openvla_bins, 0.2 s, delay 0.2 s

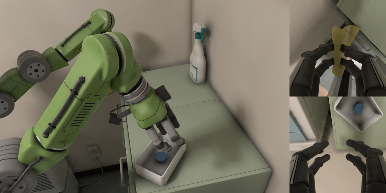R 64 93 527, 52 65 55, -12 -58 81, 37, tips 18 -26 147, 18 26 147, -18 26 146, -18 -26 147. L -186 -125 1032, -9 68 73, 75 53 -40, 3, tips 17 8 145, 18 -11 146, -18 -9 146, -18 9 145. Camera 556, -11 -80 -59

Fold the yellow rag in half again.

128 128 128 128 128 128 74 128 128 128 128 128 128 128 128 128 128 128 128 125 131 131 127 128 126 0 128 128 128 128 128 128 128 128 128 128 128 128
